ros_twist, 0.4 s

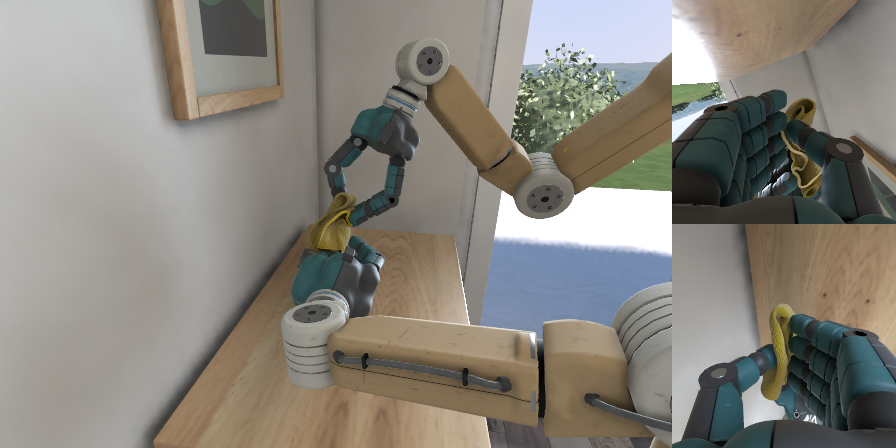R 616 -191 1188, 39 21 -90, -92 0 -40, 9, tips 0 -17 178, 43 17 183, 14 17 183, -14 17 183, -43 17 183. L 622 -131 1096, 8 -99 -15, 94 3 34, 0, tips 0 15 181, 43 -7 184, 14 -7 184, -14 -7 184, -43 -7 184. Camera 506 472 1423, 19 -91 -38, -98 -20 0

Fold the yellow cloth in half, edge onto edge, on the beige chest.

right_twist: {linear: {x: 0.000, y: 0.000, z: 0.000}, angular: {x: 0.00, y: 0.00, z: 0.00}}
right_gripper: {position: 0.005}
right_thumb: {thumb_x: 0.000, thumb_y: -0.001, thumb_z: 0.002}
right_index: {index_x: 0.000, index_y: 0.000, index_z: 0.000}
right_middle: {middle_x: 0.000, middle_y: 0.000, middle_z: 0.000}
right_ring: {ring_x: 0.000, ring_y: 0.000, ring_z: 0.000}
right_little: {little_x: 0.000, little_y: 0.000, little_z: 0.000}
left_twist: {linear: {x: 0.003, y: 0.000, z: 0.000}, angular: {x: 0.00, y: 0.00, z: 0.00}}
left_gripper: {position: 0.000}
left_thumb: {thumb_x: 0.000, thumb_y: 0.000, thumb_z: 0.000}
left_index: {index_x: 0.000, index_y: 0.000, index_z: 0.000}
left_middle: {middle_x: 0.000, middle_y: 0.000, middle_z: 0.000}
left_ring: {ring_x: 0.000, ring_y: 0.000, ring_z: 0.000}
left_little: {little_x: 0.000, little_y: 0.000, little_z: 0.000}
